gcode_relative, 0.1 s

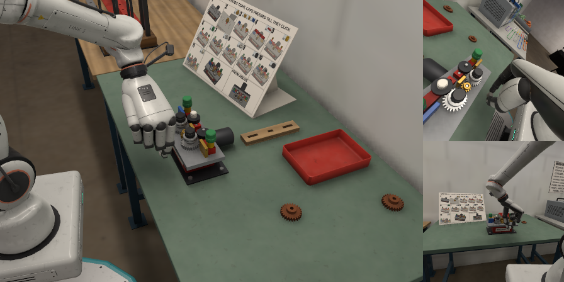R 408 123 81, 0 0 -100, 28 -96 0, 3, tips 21 49 176, 23 82 178, 9 65 89, -14 61 79, -31 59 72. Base. Camera 358 -676 755, 17 75 -64, 98 -22 0

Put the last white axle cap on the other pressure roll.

G91 G1 X-0.4 Y0.3 Z15.2 A0.0 B0.0 C1.8 S0.0
